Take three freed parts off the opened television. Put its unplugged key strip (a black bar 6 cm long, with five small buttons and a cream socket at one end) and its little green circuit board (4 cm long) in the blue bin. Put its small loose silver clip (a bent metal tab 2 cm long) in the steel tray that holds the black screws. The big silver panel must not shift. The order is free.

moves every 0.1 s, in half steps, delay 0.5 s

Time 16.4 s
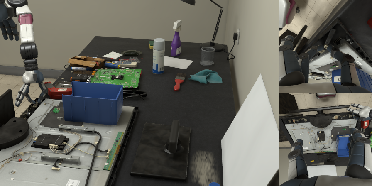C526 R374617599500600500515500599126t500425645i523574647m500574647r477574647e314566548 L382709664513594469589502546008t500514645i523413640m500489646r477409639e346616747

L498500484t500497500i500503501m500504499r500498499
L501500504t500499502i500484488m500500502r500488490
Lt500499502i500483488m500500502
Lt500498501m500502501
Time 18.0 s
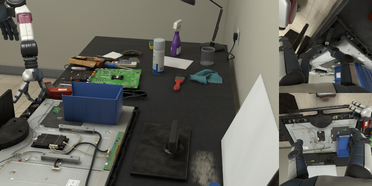C526 R374617599500600500515500599126t500425645i523574647m500574647r477574647e314566548 L382708664511595471591503542013t500516645i523401632m500485647r477401632e347615745

hold
hold
L502504496502504499500
L501510492502506499500i500496496
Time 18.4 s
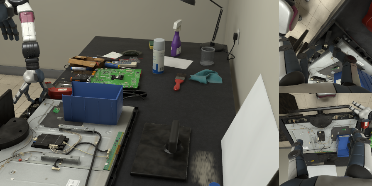C526 R374617599500600500515500599126t500425645i523574647m500574647r477574647e314566548 L382709665505598482590503543019t500519645i523402633m500483647r477398629e352611739

L501512492500506500500
L501510494500506500500i500494494
L501508494
L501508494
L502506496t500502501i500496496
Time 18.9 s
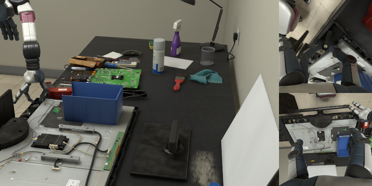C526 R374617599500600500515500599126t500425645i523574647m500574647r477574647e314566548 L382709665505598483591503542019t500519645i523402633m500483647r477397629e353611737

Lt500503501
Lt500504502
Lt500505502
Lt500499502m500505500
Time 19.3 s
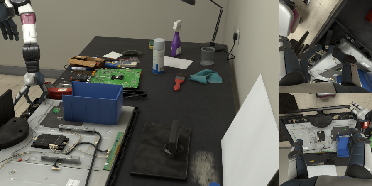C526 R374616599500600500515500599126t500425645i523574647m500574647r477574647e314566548 L382711663504598483592503539017t500517644i523401632m500483647r477397629e355611736

L502506499t500497501i500496496m500506500
L500508500t500496500
L500506500t500501500m500506500
Lt500499500m500502499
